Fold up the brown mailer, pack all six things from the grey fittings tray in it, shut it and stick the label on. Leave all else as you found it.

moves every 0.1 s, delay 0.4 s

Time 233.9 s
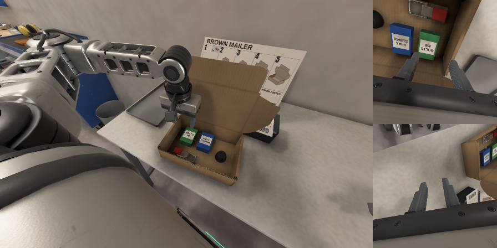C548 R589571260459587528427450548030e616534174 L497583330505599511409500542060e420529334 E536548

L463502527500505501500
L463503530500505501500
L466503532501505500500
L471504532501505499497
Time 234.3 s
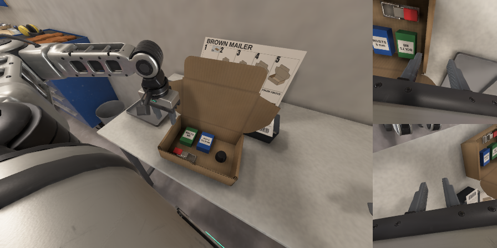C548 R589570260459587528427450548030e616534174 L481582336507599511412501548051e404530320 E536548

L479505529501505500500
L487506526501505500500
L497505528502505500500
L503504531502504499500
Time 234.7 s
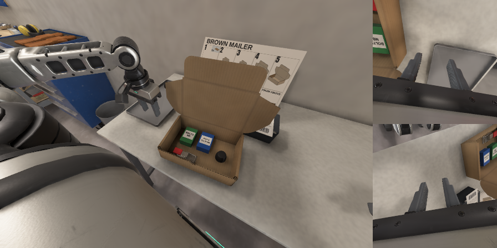C548 R589570260459587528427450548030e616534174 L466583349508599511416501554051e397529311 E536548

L508504537501504499500
L512505543501504499500
L516506548502504499500e527499530
Re500501500 L519507550502504499503
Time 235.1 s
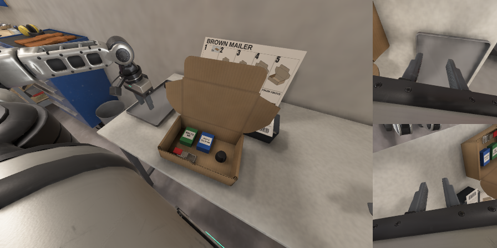C548 R589570260459587528427451548030e616534174 L462586361509599511420500560048e399530314 E536548

L520508550502504499500e534500530
Re500504501 L520509550502503499497
L521506548503503499500e539499526
L521508545503503499500
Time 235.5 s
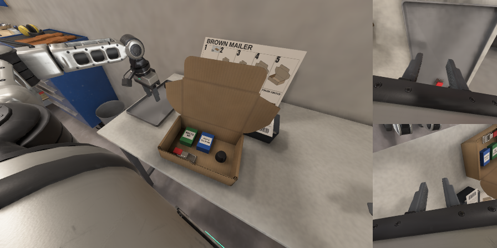C548 R589571260459587528427451548030e616534174 L468589379512599512424501565048e410531326 E536548

L519507541503503498500
L516511535502502499500
L513511527502502499500
L512511520502502499500
